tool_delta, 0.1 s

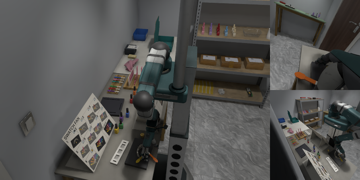R 73 1137 861, 23 95 -23, -64 -3 -77, 96, tips 15 -13 123, 21 106 124, 4 106 125. Base. Camera 1193, -2 60 80, 100 3 0

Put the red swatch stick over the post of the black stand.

R506501495509487485500t500500500i500500500m500499500 B500500500
